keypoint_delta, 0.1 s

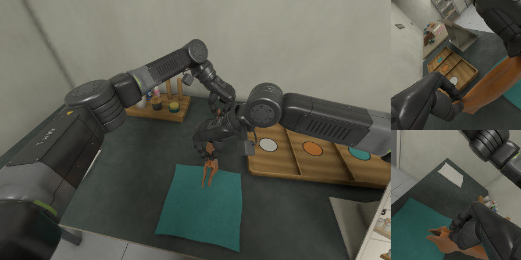R 27 408 303, -2 100 1, -95 -2 31, 0, tips 15 32 124, 22 47 125, 6 45 125, -10 43 56, -22 42 51. L 87 408 484, 1 100 -1, -95 2 31, 2, tips 16 -29 124, 23 -45 124, 7 -46 125, -10 -43 56, -22 -42 51. Base. Head 14 43. Camera 595, -1 71 71, 100 1 0

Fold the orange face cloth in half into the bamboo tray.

R500500500500500501500500501t503527490i497486493m499488492r500500500l501499500 L500500501504501498496501501t501473490i496511495m498512492r500500500l501501501 B529443493 E499500
